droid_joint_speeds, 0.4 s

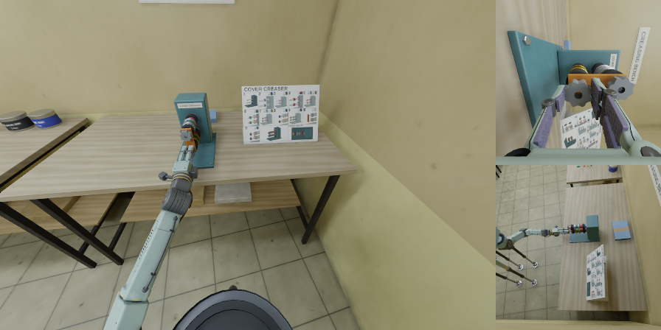R joints -84 49 83 124 -11 -35 51, 836 112 95, 100 -9 0, 0 -1 100, 42. Torso joints 618. Base. Head -12 40. Camera 239 -17 507, 75 -15 -64, -20 -98 0

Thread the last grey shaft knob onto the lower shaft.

[0.08, 0.01, -0.04, -0.07, 0.01, 0.01, -0.01, 0.75, 0.000, 0.000, 0.000, 0.000, 0.00, 0.00]
